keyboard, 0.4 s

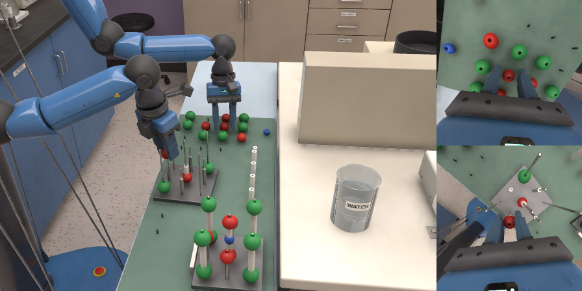R -130 603 857, 14 98 15, 72 0 -69, 26. L 7 677 1093, 2 98 -21, -100 0 -9, 37. Base. Camera 714, -1 57 82, 100 2 0

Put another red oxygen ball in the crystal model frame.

R> d1 f20 z11 L> f6 e1 x17
